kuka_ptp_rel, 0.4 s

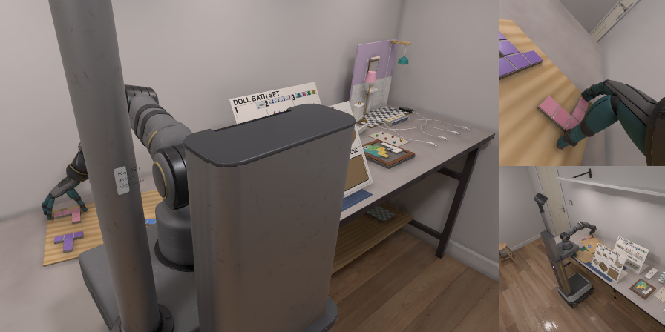R joints 6 72 16 61 32 43 -100, 585 133 18, 0 0 -100, 26 96 0, 81, tips 13 -9 104, 17 87 105, 3 88 105. Torso joints 594. Base. Camera -432 261 636, 69 -56 -46, -62 -78 1

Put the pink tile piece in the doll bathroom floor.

PTP_REL {A1 0.12, A2 -0.44, A3 0.03, A4 0.40, A5 -0.01, A6 0.04, A7 0.03}
GRIP(67.8)
SET_thumb({thumb_x 0.0, thumb_y 9.4, thumb_z 1.2})
SET_index({index_x 0.0, index_y -9.3, index_z 0.6})
SET_middle({middle_x 0.4, middle_y -7.7, middle_z -0.3})
